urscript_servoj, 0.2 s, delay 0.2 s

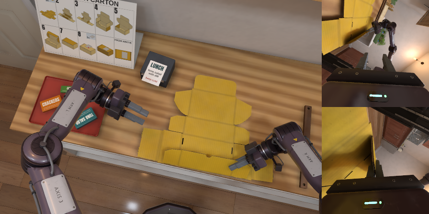R joints 73 26 -118 51 -65 71 39, 440 -132 926, -53 71 -46, -70 -5 72, 2. L joints 83 45 -114 54 -63 92 -66, 515 231 1081, -23 -96 -18, 36 -26 90, 43. Torso joints 854. Base. Camera 258 108 2023, 31 7 -95, 21 -98 0
servoj([1.2798, 0.4577, -2.0613, 0.8874, -1.1404, 1.2329, 0.6880]) # right
rq_move(249) # right
servoj([1.4511, 0.7848, -1.9972, 0.9441, -1.0932, 1.6037, -1.1541]) # left
rq_move(155) # left
set_torso([0.854])
set_base([0.000, 0.000, 0.0000])

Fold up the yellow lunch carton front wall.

servoj([1.2681, 0.8000, -1.8024, 1.3280, -1.0999, 0.9954, 0.5912]) # right
rq_move(255) # right
servoj([1.3953, 0.7626, -1.9519, 0.9212, -1.0796, 1.5730, -1.1569]) # left
rq_move(162) # left
set_base([0.000, 0.000, -0.0002])
